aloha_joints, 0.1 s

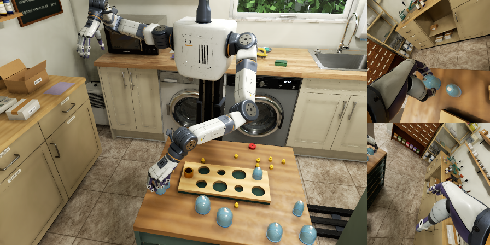R joints 73 101 -37 124 -83 85 -153, 379 -420 433, 0 0 -100, 100 0 0, 96, tips 15 -12 123, 21 106 124, 4 106 125, -13 107 122, -28 104 102. L joints 51 15 -45 62 48 -59 -11, 698 81 65, 0 0 -100, -78 62 0, 33, tips 15 -22 124, 24 -71 125, 6 -70 125, -10 -40 61, -21 -39 55. Torso joints 840. Base. Camera 1286 469 818, -75 -36 -55, -42 91 -2
[0.889, 0.261, -0.777, 1.082, 0.841, -1.035, -0.196, 0.35, 0.015, -0.022, 0.124, 0.024, -0.071, 0.125, 0.006, -0.070, 0.125, -0.010, -0.040, 0.061, -0.021, -0.039, 0.055, 1.275, 1.759, -0.638, 2.156, -1.443, 1.486, -2.674, 1.00, 0.015, -0.012, 0.123, 0.021, 0.106, 0.124, 0.004, 0.106, 0.125, -0.013, 0.107, 0.122, -0.028, 0.104, 0.102, 0.840, 0.000, 0.000, 0.000]

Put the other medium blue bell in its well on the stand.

[0.815, 0.403, -0.740, 1.309, 0.862, -1.111, -0.141, 0.19, 0.018, -0.053, 0.114, 0.022, -0.055, 0.121, 0.006, -0.055, 0.120, -0.010, -0.040, 0.058, -0.020, -0.039, 0.054, 1.275, 1.757, -0.635, 2.158, -1.444, 1.490, -2.670, 1.00, 0.015, -0.012, 0.123, 0.021, 0.106, 0.124, 0.004, 0.106, 0.125, -0.013, 0.107, 0.122, -0.028, 0.104, 0.102, 0.840, 0.000, 0.000, 0.000]
